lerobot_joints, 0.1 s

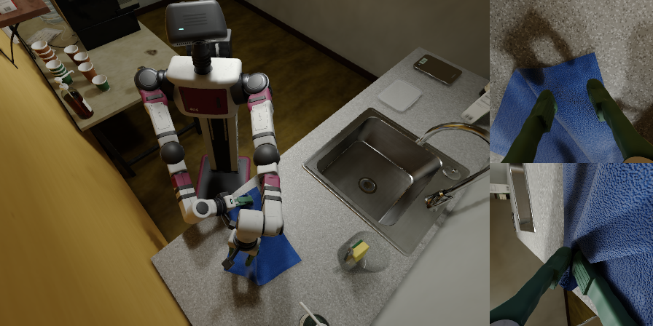R joints 69 -12 14 -114 86 0, 441 194 934, -42 77 -48, 4 -52 -86, 3. L joints 77 23 28 -155 91 -16, 658 182 988, 25 -9 -96, -27 -96 2, 38. Torso joints 721. Camera 786 197 1791, -51 -3 -86, -7 100 1
{"right_j1.pos": 68.6, "right_j2.pos": -12.4, "right_j3.pos": 14.0, "right_j4.pos": -113.7, "right_j5.pos": 86.1, "right_j6.pos": 0.2, "right_grip.pos": 3, "left_j1.pos": 77.0, "left_j2.pos": 23.0, "left_j3.pos": 27.7, "left_j4.pos": -155.3, "left_j5.pos": 91.1, "left_j6.pos": -15.5, "left_grip.pos": 38, "t1.pos": 720.8}

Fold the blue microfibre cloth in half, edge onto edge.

{"right_j1.pos": 69.3, "right_j2.pos": -12.5, "right_j3.pos": 12.1, "right_j4.pos": -113.6, "right_j5.pos": 85.7, "right_j6.pos": -0.6, "right_grip.pos": 0, "left_j1.pos": 76.4, "left_j2.pos": 20.1, "left_j3.pos": 25.4, "left_j4.pos": -156.5, "left_j5.pos": 82.3, "left_j6.pos": -13.7, "left_grip.pos": 38, "t1.pos": 720.5}
